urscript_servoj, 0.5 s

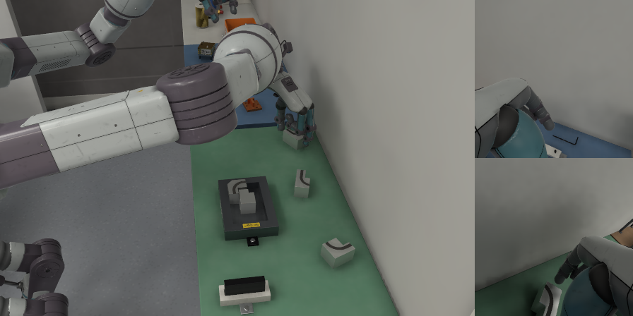R joints 139 17 -110 77 77 -103 129, 883 -86 40, 1 -2 -100, 28 -96 3, 48, tips 21 11 153, 22 105 155, 8 54 93. L joints 101 41 -26 110 49 -102 71, 810 241 269, 24 -42 -87, -90 -44 -3, 34, tips 21 -21 153, 21 -95 154, 8 -55 93. Torso joints 280. Camera 392 -910 718, 29 72 -63, 93 -37 0
servoj([2.4307, 0.2923, -1.9129, 1.3405, 1.3375, -1.7974, 2.2602]) # right
rq_move(152) # right
set_thumb([0.021, 0.011, 0.153]) # right
set_index([0.022, 0.105, 0.155]) # right
set_middle([0.008, 0.054, 0.093]) # right
servoj([1.7566, 0.7208, -0.4495, 1.9150, 0.8624, -1.7723, 1.2450]) # left
rq_move(182) # left
set_thumb([0.021, -0.021, 0.153]) # left
set_index([0.021, -0.095, 0.154]) # left
set_middle([0.008, -0.055, 0.093]) # left
set_torso([0.280])

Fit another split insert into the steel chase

servoj([2.4271, 0.2927, -1.9100, 1.3373, 1.3445, -1.8027, 2.2627]) # right
rq_move(184) # right
set_thumb([0.021, 0.023, 0.153]) # right
set_index([0.022, 0.094, 0.155]) # right
set_thumb([0.021, -0.020, 0.153]) # left
set_index([0.022, -0.096, 0.154]) # left
set_middle([0.009, -0.055, 0.093]) # left
